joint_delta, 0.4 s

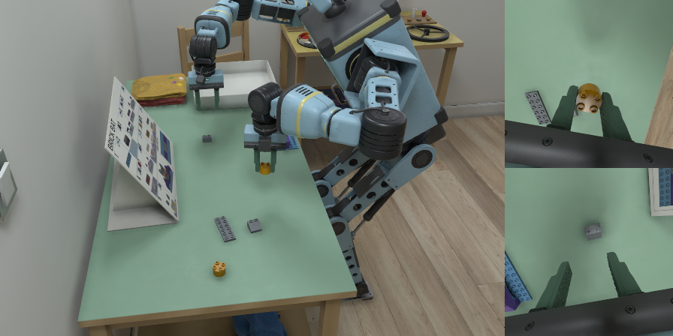R joints 134 11 -105 82 105 -79 -23, 541 -18 124, 0 0 -100, 100 2 0, 49. L joints 136 78 -104 126 -87 89 -53, 401 364 124, 1 0 -100, -98 20 -1, 30. Torso joints 346. Base. Camera 559 1457 893, -9 -81 -57, -99 12 -1

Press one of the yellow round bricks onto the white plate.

R502501501501501499500500 L493333521581526469775470 B500500500
